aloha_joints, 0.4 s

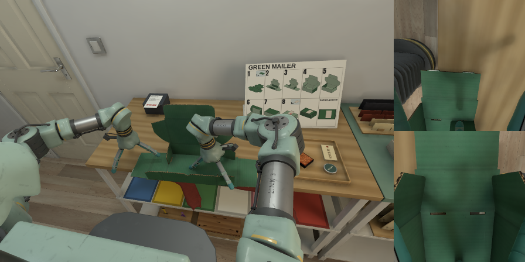R joints 91 14 -111 84 -123 100 67, 525 -108 816, -1 -26 -97, -88 45 -11, 142, tips 0 -109 127, 105 61 118, -105 61 117. L joints 84 43 -93 92 -131 104 54, 530 276 839, 0 8 -100, 80 59 5, 142, tips 0 108 128, 94 -54 130, -97 -55 128. Torso joints 324. Base. Camera 38 -189 1506, 69 22 -69, 20 -97 -11
[1.459, 0.752, -1.628, 1.604, -2.284, 1.814, 0.934, 1.00, 0.000, 0.108, 0.128, 0.094, -0.054, 0.130, -0.097, -0.055, 0.128, 1.583, 0.250, -1.940, 1.458, -2.142, 1.747, 1.167, 1.00, 0.000, -0.109, 0.127, 0.105, 0.061, 0.118, -0.105, 0.061, 0.117, 0.324, 0.000, 0.000, 0.000]

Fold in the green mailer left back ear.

[1.411, 1.018, -1.602, 2.012, -2.336, 1.834, 1.173, 1.00, 0.000, 0.109, 0.127, 0.095, -0.056, 0.128, -0.096, -0.056, 0.129, 1.566, 0.214, -1.983, 1.429, -2.163, 1.762, 1.174, 1.00, 0.000, -0.108, 0.126, 0.106, 0.063, 0.112, -0.102, 0.059, 0.118, 0.324, 0.000, 0.000, 0.000]
